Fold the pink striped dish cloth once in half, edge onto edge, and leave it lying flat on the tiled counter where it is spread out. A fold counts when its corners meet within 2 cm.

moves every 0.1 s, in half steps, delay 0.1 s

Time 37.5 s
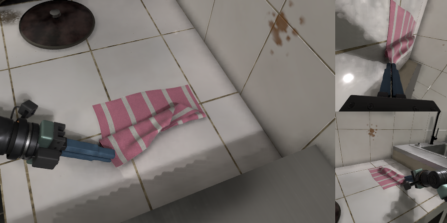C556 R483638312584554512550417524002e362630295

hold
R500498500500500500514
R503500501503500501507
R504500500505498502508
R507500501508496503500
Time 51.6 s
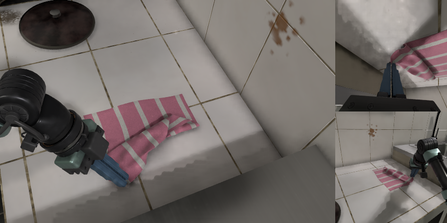C556 R490636298550586488521501598002e397624292

R496470500495478489500
R496468500494476487500
R495470503496478487500
R495470503496478487500
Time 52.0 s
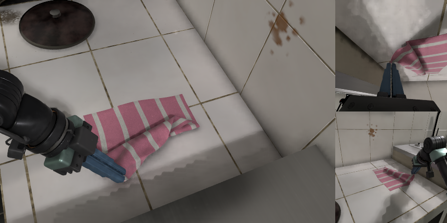C556 R490630298558581493509503600002e393625291

R494472505495476489500
R493472508495476489500
R494472512495476489500
R494472514494476487500
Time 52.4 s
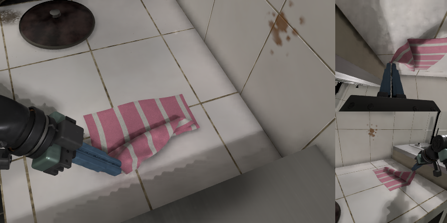C556 R488623299566575502489507599002e390626290

R494472514495476489500
R493478512496482491500
R495484509497488493500
R496492506498492496500
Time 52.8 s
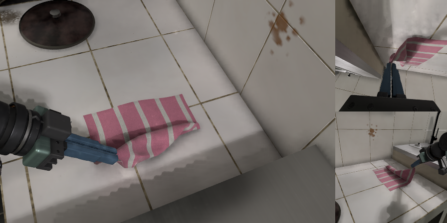C556 R487617302571569511473512596002e388627290

R499498503
hold
hold
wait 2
R495498509495498498500
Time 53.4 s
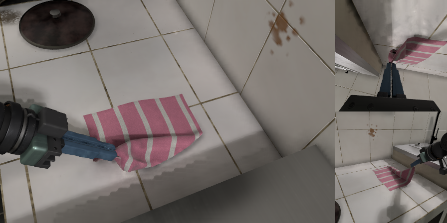C556 R487616303572568513470513595002e387627290

R491498518489494496500
R485498525481488493500
R481498529476486492500
R480498532476486492500
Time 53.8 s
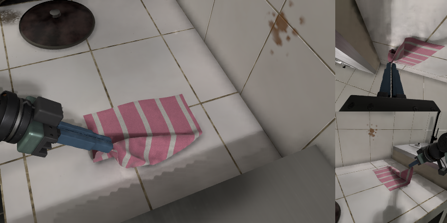C556 R484616307574567510465525590002e385628291

R482498533475486490500
R485504529473486491500
R487508528474486492500
R487512528474486492500
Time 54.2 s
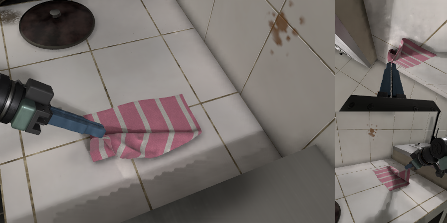C556 R481616313577564506459542581002e380629294

R485518529473486495500
R487522528473486495500
R489524528474486492500
R491522522480488494500
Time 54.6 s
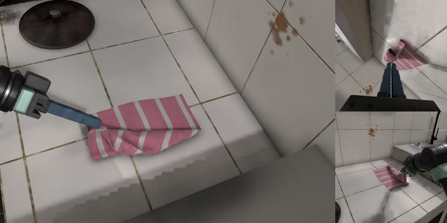C556 R478619320580560501453561564002e374630296

R494518514487492495500
R496510506492496497500
hold
hold
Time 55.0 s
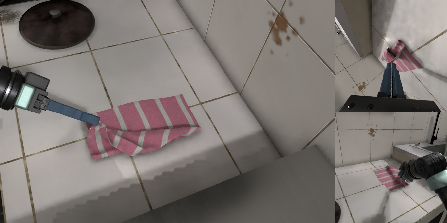C556 R477622323582558500452568555002e369630296

hold
R498504505497498499500
R497508512491494500500
R493514519486492498500
R493518521480490496500
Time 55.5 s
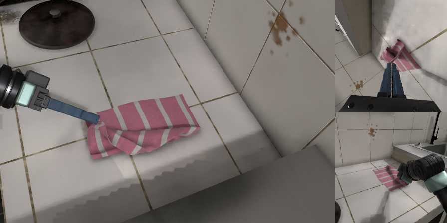C556 R477623325582557500451571551002e368630296

R491522522479490497500
R491522522479490497500
R491524518479488497500
R492524515479488497500
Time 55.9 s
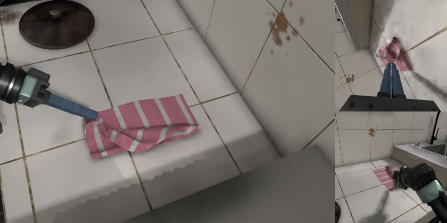C556 R475628330583555497449579535002e365630297

R494528514479488497500
R494530514479488497500
R494524512481490498500
R497516508487492500500
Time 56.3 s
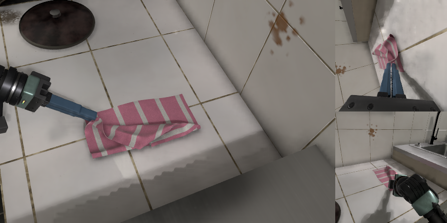C556 R473633333585553496448584519002e361630296

hold
R498502501
R498500501500500500500
hold
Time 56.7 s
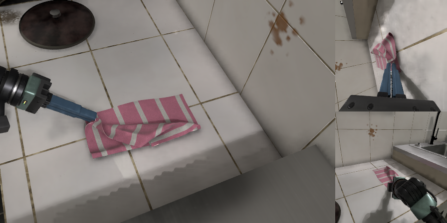C556 R473635334585553496448585512002e360630296

hold
R502500499493496499500
R502500499485490501500
R500502500479486501500
R500500500471482500500
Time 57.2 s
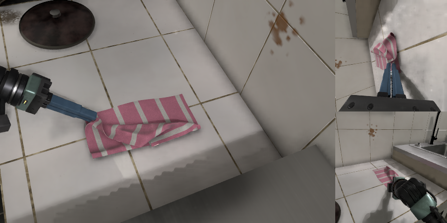C556 R473635334585553496448585505002e360630296

R498500501467480500500
R498500501469480500500
R500500500470480501500
R500500500468480502500
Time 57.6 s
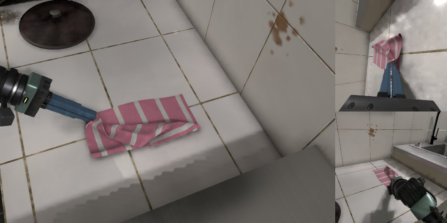C556 R473635335585552496449583478002e360630296

R500500500469480500500
R497500499469480500500
R498500501469482500500
R498500501469482500500
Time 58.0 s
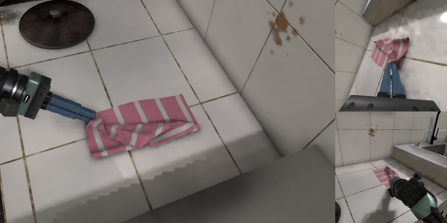C556 R473635336586552497454574451002e360630295

R500500500468480502500
R500500500468480502500
R500500500470480501500
R498502501471480500500
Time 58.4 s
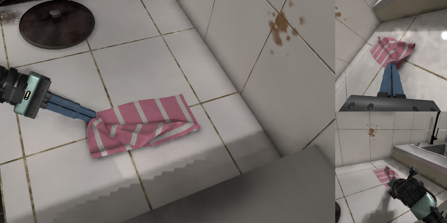C556 R473635336586551497462559428002e361630295

R498500501476484501500
R500500500482490500511
R501498502491494500500
R502498504497498499500
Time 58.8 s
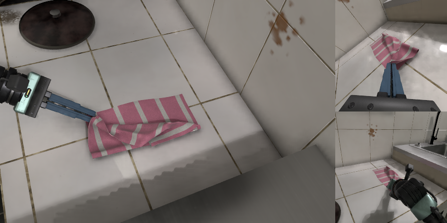C556 R472635337586551498471545416002e361630295

R503498505
R503498505
R502500504
hold
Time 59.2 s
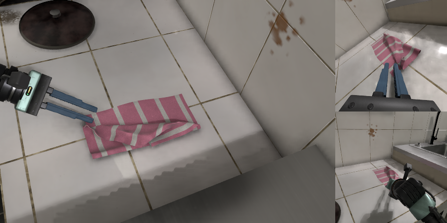C556 R473635338586551498473543414013e362630295

hold
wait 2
R499490503505502502500
R501478506513506505500
R503468507522508505500
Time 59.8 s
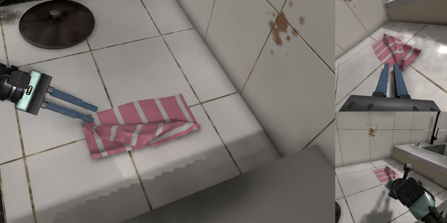C556 R473635338586551498472543414013e363630295

R506466504529510506503
R512468497533510509500
R516472488531510509504
R521476479531510509500
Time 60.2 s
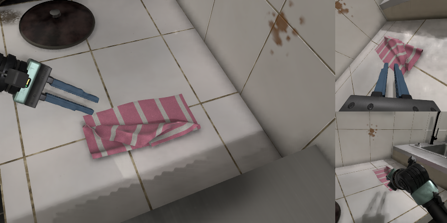C556 R474627339583555503464559428016e368630296

R525478473531510509500
R523484469531510509500
R522490467531510509504
R523496469530512512500
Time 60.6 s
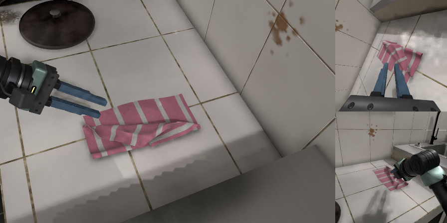C556 R479622332580560511454571447018e374629296

R524498471528512513500
R522500472528512513500
R521502470528514513504
R523504469529514515500
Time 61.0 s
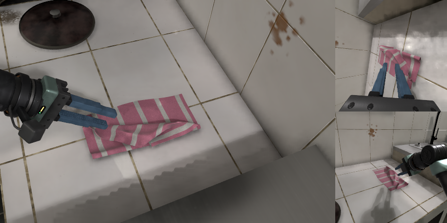C556 R485622325575564518443576469022e380629295

R525504468529512515500
R524504466528512513500
R522504467528514513503e524494482
R524506466528514513500
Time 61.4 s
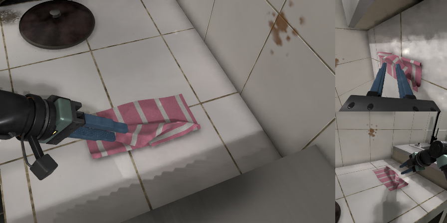C556 R490623318570567525433574492026e385628293

R521508465527512514500
R518506473523510511500
R513504481517508507500
R506502490
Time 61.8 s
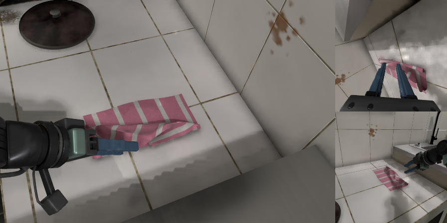C556 R495624310566568532426566513029e390626289

hold
R500500500500500500500
R500500500
hold
R504500503502506504500
R504500505503514507500
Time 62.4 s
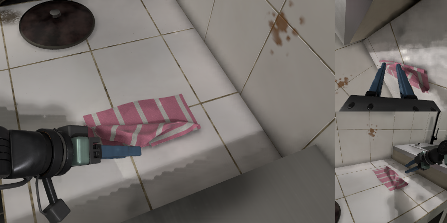C556 R495625309566567534425565516029e391626289

R506500508506522508500
R509502509510528511500
R511502510511532513500
R510502511509532514500
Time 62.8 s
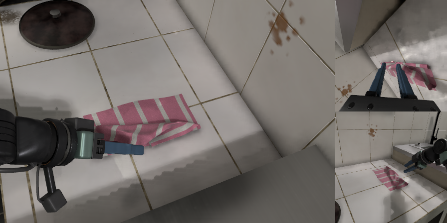C556 R497625310566570527425558531029e393625290

R509502509509532514500
R510502506509532514500
R509502509511530513500
R509502509511530514500
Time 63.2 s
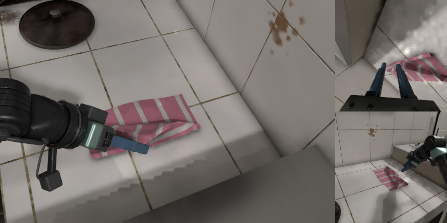C556 R499626312564575516430548553029e397624292

R509502509510532515500
R509504509509532514500
R508504507511530513500
R510502506511530513500
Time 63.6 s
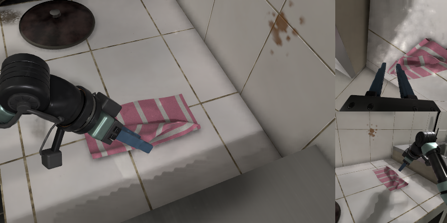C556 R500627314558581508440536572029e403621295

R511502508510532511500
R508504507510532511500
R508506507509532509500
R510504506509532509500
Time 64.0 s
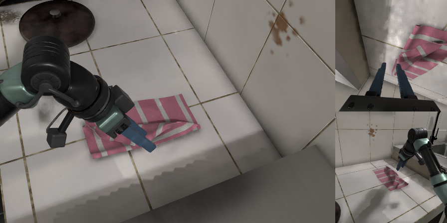C556 R502628315552586501457525587029e409617298

R511504508511532508500
R509504509510532506500
R511506508508534507500
R511506508509534509500
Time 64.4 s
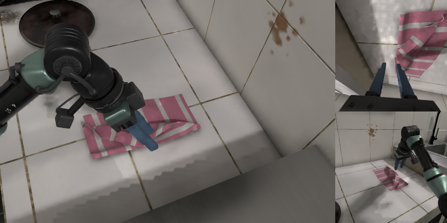C556 R504629317546589495479516596029e413613301

R508506507511532508500
R508508507511532508500
R510508506508532507500
R510508506508532507500
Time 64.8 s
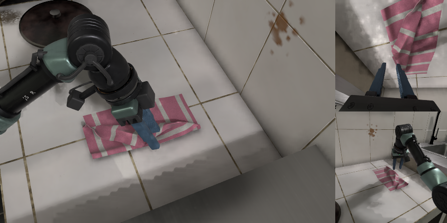C556 R505630319538592491503508600029e418609305

R508508507511534508500
R510508506511532508500
R507508505507526505500
R504506505506518504500
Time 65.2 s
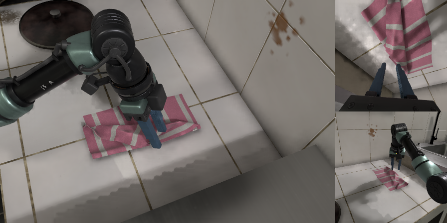C556 R507632320529595489528502596029e422603309

hold
R503498501500502500500
R500500500
R500500500
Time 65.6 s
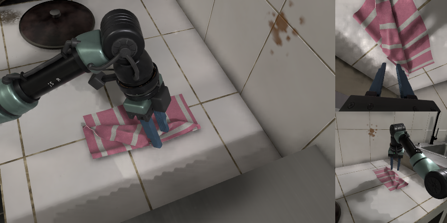C556 R508633321526596489536501593029e424601310

hold
R500500496504504498500
R499500494509510496500
R497498490514516493500
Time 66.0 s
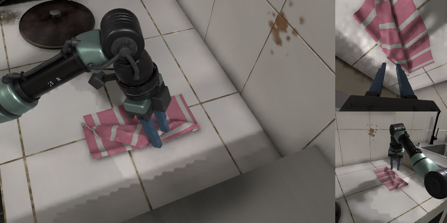C556 R508633321527596490537500593029e423601310

R497498488518520491497
R496500491518520491500
R497502493518522491497
R496502495519522493500
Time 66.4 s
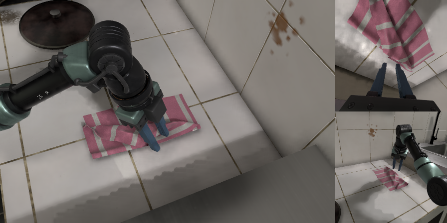C556 R507633319532595497549486586026e420606308

R496502497520522495500
R496504497521522497500
R495504498521522497500
R495504498519520498500
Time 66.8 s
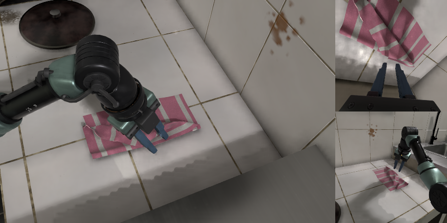C556 R506634318536593506562471573025e417609307

R496506497519520498497
R496506497521522497500
R496508497521522497500
R499508498521522497500
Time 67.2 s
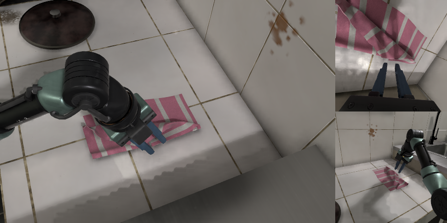C556 R505635318539591513571461559022e413612307

R500510500521520499500
R499510503518516500500
R498508501511512499500
R500504500506506499500
